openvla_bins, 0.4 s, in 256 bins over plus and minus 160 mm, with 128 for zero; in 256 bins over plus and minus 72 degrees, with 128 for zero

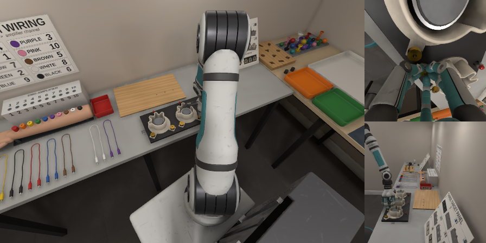R 143 -49 1003, 21 42 88, 73 -67 15, 13, tips 0 -16 146, 14 -5 146, 10 10 145, -5 13 145, -13 -10 145. Base. Head -37 54. Camera 816, 0 -59 -80

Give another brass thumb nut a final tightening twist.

127 127 127 128 128 127 9 128 121 134 137 124 139 136 135 139 123 134 136 120 126 136 128 128 128 128 128
